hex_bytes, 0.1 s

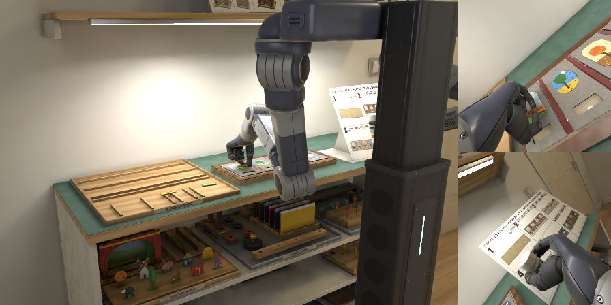R 527 334 1556, -81 23 54, 56 0 83, 32, tips 15 22 124, 23 69 125, 6 70 125, -10 42 57, -22 41 53. L 46 466 1432, 0 100 0, 49 0 -87, 2, tips 17 -34 106, 19 -58 108, 7 -44 64, -10 -42 57, -22 -42 52. Base. Camera 1337, 0 28 96, 100 1 0

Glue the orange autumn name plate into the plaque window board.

800800800800800800D248008008008008008008008008008008008008008008008C28097F5800800800FF8800800800800800800800800800800800800800800800800800800
